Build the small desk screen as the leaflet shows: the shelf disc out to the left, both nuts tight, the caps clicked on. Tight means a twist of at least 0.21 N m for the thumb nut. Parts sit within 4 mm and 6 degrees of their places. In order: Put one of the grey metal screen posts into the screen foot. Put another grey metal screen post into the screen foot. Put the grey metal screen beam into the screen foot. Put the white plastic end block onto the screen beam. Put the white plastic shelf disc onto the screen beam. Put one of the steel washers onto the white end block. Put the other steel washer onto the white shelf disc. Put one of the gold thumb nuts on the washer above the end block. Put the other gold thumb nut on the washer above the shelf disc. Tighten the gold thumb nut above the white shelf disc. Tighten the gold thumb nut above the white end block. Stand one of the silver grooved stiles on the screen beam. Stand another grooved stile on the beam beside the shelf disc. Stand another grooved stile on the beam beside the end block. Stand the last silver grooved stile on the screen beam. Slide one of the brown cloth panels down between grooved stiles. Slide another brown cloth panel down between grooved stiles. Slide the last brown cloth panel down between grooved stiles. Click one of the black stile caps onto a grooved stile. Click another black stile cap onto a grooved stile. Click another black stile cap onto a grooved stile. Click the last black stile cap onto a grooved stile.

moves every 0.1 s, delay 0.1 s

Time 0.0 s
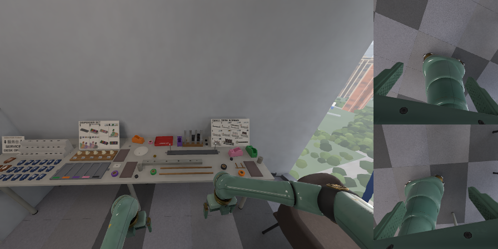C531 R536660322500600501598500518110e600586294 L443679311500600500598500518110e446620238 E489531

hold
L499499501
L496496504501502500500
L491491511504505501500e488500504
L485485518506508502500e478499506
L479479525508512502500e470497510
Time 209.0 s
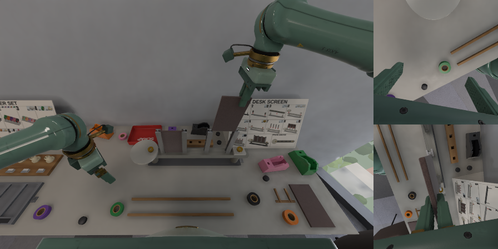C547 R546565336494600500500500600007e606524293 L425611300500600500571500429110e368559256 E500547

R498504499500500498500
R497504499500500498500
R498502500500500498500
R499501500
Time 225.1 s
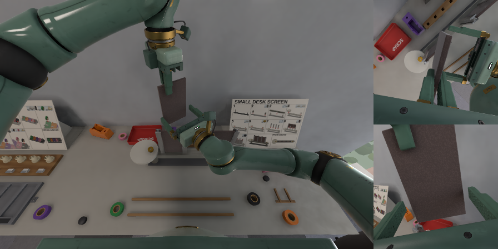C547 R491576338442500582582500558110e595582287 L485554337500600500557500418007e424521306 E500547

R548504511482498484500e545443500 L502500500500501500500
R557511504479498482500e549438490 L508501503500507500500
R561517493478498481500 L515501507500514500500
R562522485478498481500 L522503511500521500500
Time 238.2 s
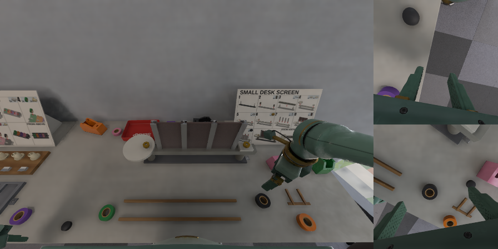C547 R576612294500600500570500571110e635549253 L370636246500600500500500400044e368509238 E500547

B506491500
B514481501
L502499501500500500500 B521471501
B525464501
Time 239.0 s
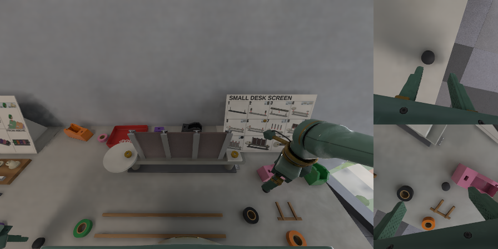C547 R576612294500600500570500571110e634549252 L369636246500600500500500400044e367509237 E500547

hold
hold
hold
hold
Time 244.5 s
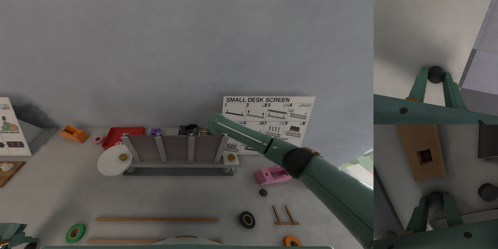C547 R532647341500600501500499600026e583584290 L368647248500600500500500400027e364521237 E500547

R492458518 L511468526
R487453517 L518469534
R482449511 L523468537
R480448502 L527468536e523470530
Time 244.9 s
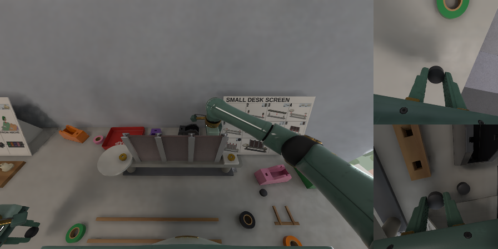C547 R528630348500600501500499600026e581576296 L373634259500600500499500400027e369510246 E500547

R479448495 L529467535e528469530
R478449490 L530468533e532469529
R477450485 L532469533e527473517
R477451482 L533469532e514480497
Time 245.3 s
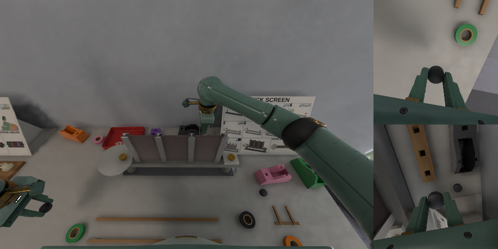C547 R520611346500600501500499600026e577565302 L384622272500600500499500400027e380496259 E500547

R476451478 L533468531e503487483
R476453475 L534469529e496495480
R476456472 L535469530e493501485
R477459468 L536469530e492504491
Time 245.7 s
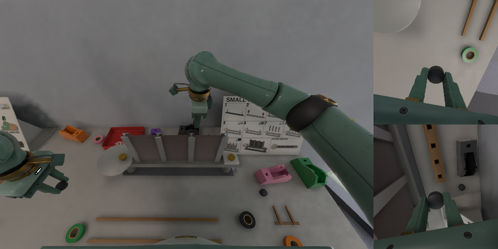C547 R510591338500600502500498600026e574551306 L398609285500600500499500400027e384490255 E500547

R478464462 L536469530e493507499
R480471458 L536469529e499505507
R485483461 L536470529e503503513
R491493468 L537470528e505504517
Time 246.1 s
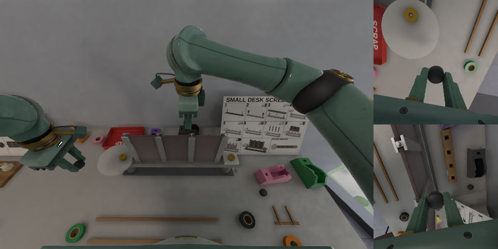C547 R500575321500600502500498600026e571537308 L415594298500600499499499400027e383491255 E500547

R496498482 L539471527501499500500e506505520
L540471526e509505523
L541472526e512504526
L542474524e516504528
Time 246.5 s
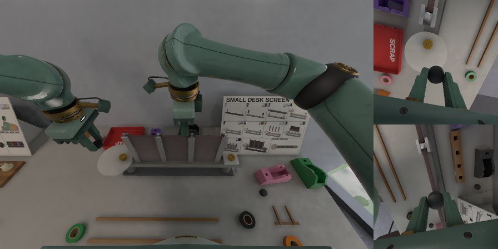C547 R499574315500600501500499600026e569534308 L431582309499600500500500400027e386492263 E500547

R500500499 L545477521e519504529
L546481516e520506529
L539492506e515508524
L528502496e509508517
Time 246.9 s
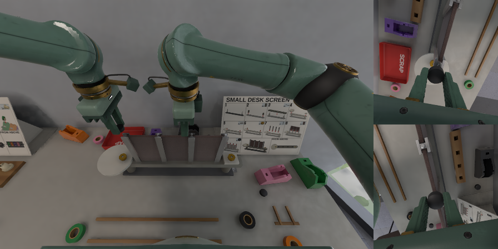C547 R499575315500600501500499600026e569534308 L447574316499600500499500400027e394493275 E500547

L515505494500500499500e504506509
hold
hold
hold
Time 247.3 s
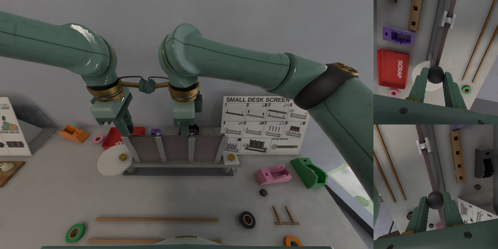C547 R499574315500600501500499600026e569534308 L455574315500600500499500400027e397495279 E500547

R507502499 L494502500e492508500
R513505499 L488505499e485515499
R515506499 L486506499e484514497
R513505499 L487505499
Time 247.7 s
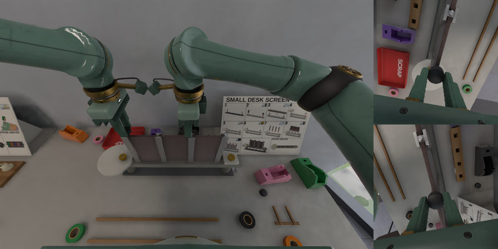C547 R502576315500600501500499600026e572535307 L452576315500600500499500400027e394498279 E500547

R509503499
R504501499
hold
hold
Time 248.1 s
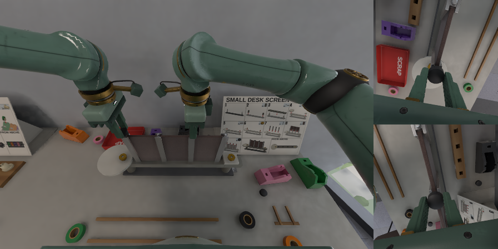C547 R505577314500600501500499600026e576536307 L449577315500600500499500400027e391501278 E500547

L499500499
R499502500 L500502499
R498504500 L501504500
R499505500 L501505500
R500505500 L501505500
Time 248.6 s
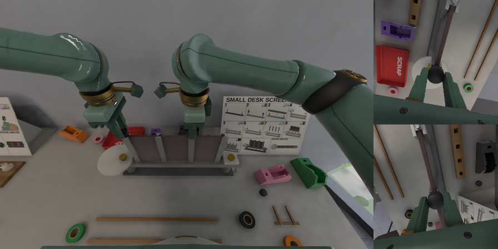C547 R505578315500600501500499600026e575537307 L449578315500600500499500400027e391501279 E500547

R500504499 L500504499
R500503499 L500504499
R500503500 L500504499
R500504500 L500505500
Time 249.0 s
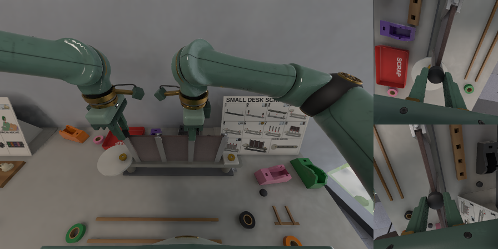C547 R504580315500600501500499600026e575538307 L450579315500600500499500400027e391501279 E500547

R500504500
hold
R500500501 L500500500
hold
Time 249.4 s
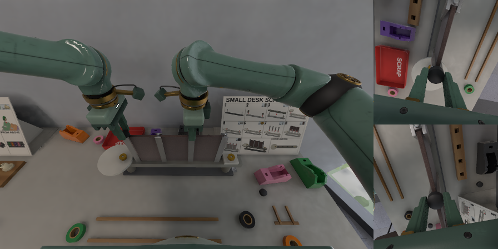C547 R504580315500600501500499600026e575539307 L450579315500600500499500400027e391502280 E500547

hold
hold
hold
hold
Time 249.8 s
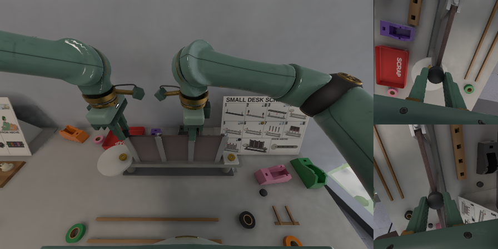C547 R504580315500600500500500600026e575538307 L450579315500600500500500400027e391501279 E500547

R501501500
R501503500
R501504500
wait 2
R501502500500500500515 L500500500500500500515
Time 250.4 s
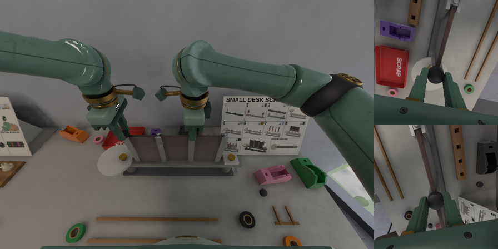C547 R505580315500600501500499600026e576539307 L450579315500600500500500400027e391501279 E500547

R501500500
hold
hold
hold
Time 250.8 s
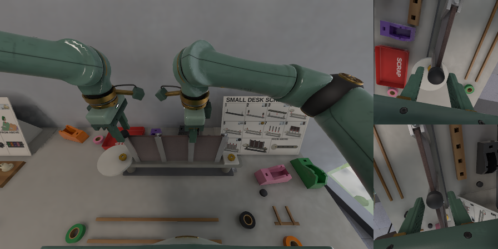C547 R505580315500600500500500600041e576539307 L450579315500600500499500400042e391501279 E500547

hold
hold
R500486500501504500500 L500488500
R501474502501511501503 L500477500
R505471510500521502500 L500474499
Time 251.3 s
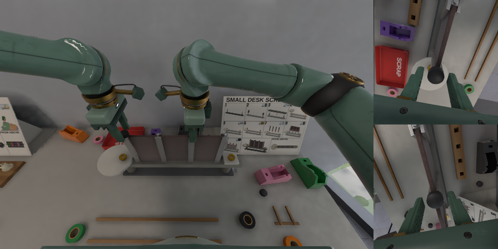C547 R505579315500600501502499600041e576537307 L450578315500600500500500400042e391501278 E500547

R511479519500530502497 L501479499
R514495528501535502500e513492496 L501487500
R516512531501536502500e512507498
R516524531501537502500
